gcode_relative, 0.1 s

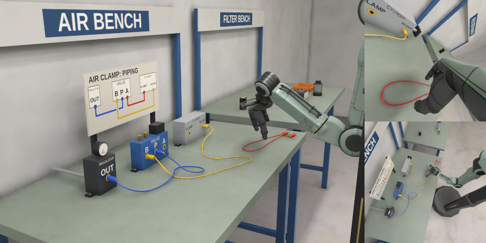R 409 236 60, 8 -23 -97, 100 2 8, 47, tips 20 11 148, 19 102 150, 8 52 89, -13 48 79. Base. Camera -975 743 500, 96 -13 -26, -14 -99 -2

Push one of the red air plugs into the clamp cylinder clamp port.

G91 G1 X6.5 Y-22.0 Z1.9 A-3.2 B-0.4 C2.1 S47.4
